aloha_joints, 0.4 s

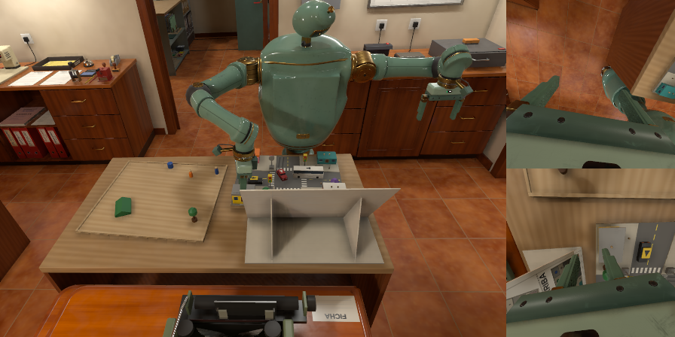R joints 101 37 -96 80 -126 108 -89, 572 -254 124, 2 -9 -100, -99 -14 -1, 42. L joints -9 87 42 117 160 -149 88, 340 458 243, 0 0 -100, 0 -100 0, 110. Torso joints 310. Base. Camera 1379 -170 812, -79 -4 -61, -2 100 -4
[-0.156, 1.514, 0.728, 2.049, 2.790, -2.598, 1.545, 1.00, 1.770, 0.652, -1.684, 1.401, -2.196, 1.880, -1.560, 0.38, 0.310, 0.000, 0.000, 0.000]

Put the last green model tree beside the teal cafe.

[-0.156, 1.515, 0.727, 2.049, 2.789, -2.597, 1.544, 1.00, 1.723, 0.762, -1.613, 1.125, -2.082, 1.832, -1.600, 0.38, 0.310, 0.000, 0.000, 0.000]
